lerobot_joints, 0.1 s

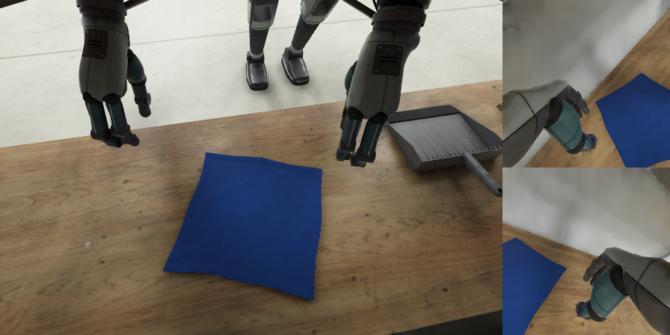R joints 43 40 -7 101 19 -68 36, 724 -463 245, 0 0 -100, 93 -36 0, 50, tips 21 23 153, 30 93 154, 6 93 155. L joints 73 9 -46 81 15 -67 25, 829 -96 245, 0 0 -100, -93 36 0, 49, tips 22 -23 153, 30 -93 154, 6 -93 154. Torso joints 239. Camera 1098 -311 607, -55 9 -83, 18 98 -1
{"right_j1.pos": 42.8, "right_j2.pos": 40.0, "right_j3.pos": -7.3, "right_j4.pos": 101.0, "right_j5.pos": 19.4, "right_j6.pos": -67.7, "right_j7.pos": 36.4, "right_grip.pos": 42, "right_thumb_x.pos": 21.4, "right_thumb_y.pos": 23.2, "right_thumb_z.pos": 153.0, "right_index_x.pos": 29.7, "right_index_y.pos": 93.3, "right_index_z.pos": 154.3, "right_middle_x.pos": 5.9, "right_middle_y.pos": 93.3, "right_middle_z.pos": 154.9, "left_j1.pos": 72.9, "left_j2.pos": 8.6, "left_j3.pos": -46.2, "left_j4.pos": 81.5, "left_j5.pos": 15.3, "left_j6.pos": -66.7, "left_j7.pos": 24.9, "left_grip.pos": 41, "left_thumb_x.pos": 21.5, "left_thumb_y.pos": -23.5, "left_thumb_z.pos": 153.2, "left_index_x.pos": 29.8, "left_index_y.pos": -92.7, "left_index_z.pos": 154.5, "left_middle_x.pos": 5.9, "left_middle_y.pos": -92.8, "left_middle_z.pos": 154.4, "t1.pos": 238.6}

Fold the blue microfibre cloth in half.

{"right_j1.pos": 42.8, "right_j2.pos": 39.8, "right_j3.pos": -7.4, "right_j4.pos": 101.0, "right_j5.pos": 19.2, "right_j6.pos": -67.5, "right_j7.pos": 36.5, "right_grip.pos": 42, "right_thumb_x.pos": 21.6, "right_thumb_y.pos": 22.8, "right_thumb_z.pos": 152.9, "right_index_x.pos": 29.7, "right_index_y.pos": 93.5, "right_index_z.pos": 154.2, "right_middle_x.pos": 5.9, "right_middle_y.pos": 93.2, "right_middle_z.pos": 155.0, "left_j1.pos": 72.8, "left_j2.pos": 8.6, "left_j3.pos": -46.2, "left_j4.pos": 81.5, "left_j5.pos": 15.2, "left_j6.pos": -66.4, "left_j7.pos": 24.9, "left_grip.pos": 41, "left_thumb_x.pos": 21.6, "left_thumb_y.pos": -23.0, "left_thumb_z.pos": 153.3, "left_index_x.pos": 29.7, "left_index_y.pos": -93.0, "left_index_z.pos": 154.0, "left_middle_x.pos": 5.9, "left_middle_y.pos": -93.1, "left_middle_z.pos": 154.5, "t1.pos": 238.6}
